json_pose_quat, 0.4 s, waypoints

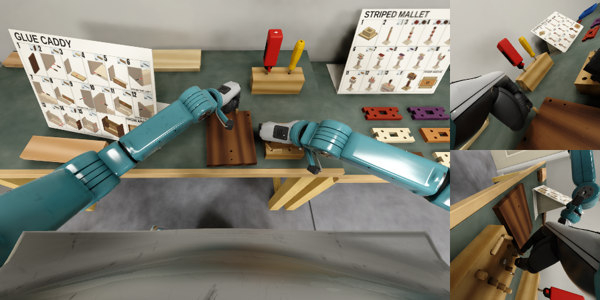R 468 -144 861, 63 -11 -77, 17 99 0, 6, tips 15 32 124, 15 62 125, 6 43 74. L 568 -37 865, 24 -24 -94, -83 46 -33, 0, tips 21 -44 80, 17 -47 124, 6 -43 75. Base. Head 0 62. Camera 119 0 1385, 47 0 -88, 0 -100 0
{"right": {"position": [0.468, -0.144, 0.861], "rotation": [0.341, 0.079, 0.936, -0.031], "gripper": 0.006, "thumb": [0.015, 0.032, 0.124], "index": [0.015, 0.062, 0.125], "middle": [0.006, 0.043, 0.074]}, "left": {"position": [0.568, -0.037, 0.865], "rotation": [0.044, -0.493, 0.852, -0.169], "gripper": 0.000, "thumb": [0.021, -0.044, 0.080], "index": [0.017, -0.047, 0.124], "middle": [0.006, -0.043, 0.075]}, "base": [0.000, 0.000, 0.000], "head": [-0.001, 1.081]}

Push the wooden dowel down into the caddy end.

{"right": {"gripper": 0.007, "thumb": [0.015, 0.031, 0.124], "index": [0.015, 0.063, 0.125]}, "left": {"position": [0.573, -0.038, 0.864], "index": [0.017, -0.048, 0.125]}}
